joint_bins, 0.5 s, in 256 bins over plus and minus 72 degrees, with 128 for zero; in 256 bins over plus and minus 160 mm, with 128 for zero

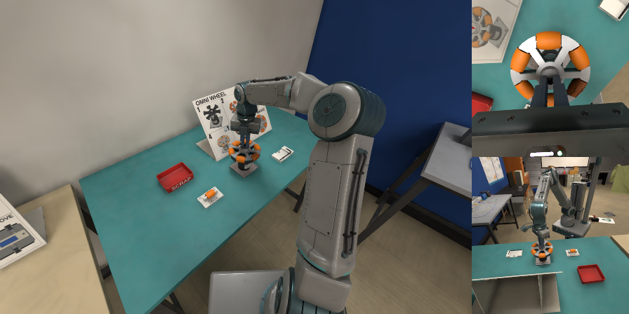R joints 21 33 45 87 -25 69 -135, 597 89 147, 1 -1 -100, -29 -96 0, 8. Torso joints 464. Base. Head -2 43. Camera 7 147 621, 73 -2 -68, -3 -100 0

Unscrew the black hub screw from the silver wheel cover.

119 124 113 128 138 125 187 43 128 128 128 128 128 128
